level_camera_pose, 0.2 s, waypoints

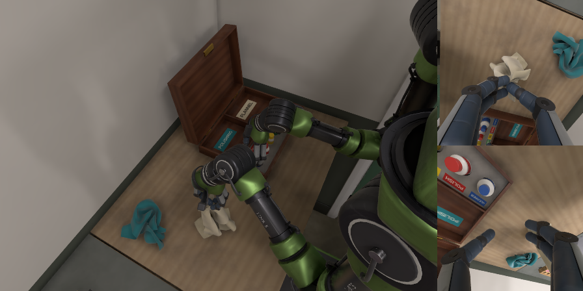R 75 826 593, -21 96 -17, 32 -10 -94, 50, tips 0 -34 146, 12 33 147, -12 33 147. L -50 797 410, 0 100 -1, -96 0 29, 0, tips 0 3 145, 12 -9 146, -12 -10 145. Base. Camera 983, -3 79 61, 100 3 0
R519707398479596483532490406050t500500500i500500500m500500500 L487699352500600499404500529000t500500500i500500500m500500500 B500500500

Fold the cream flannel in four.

R519707397482598487526492404050 L485704348500600499403501524000t500495497i500506498m500502500
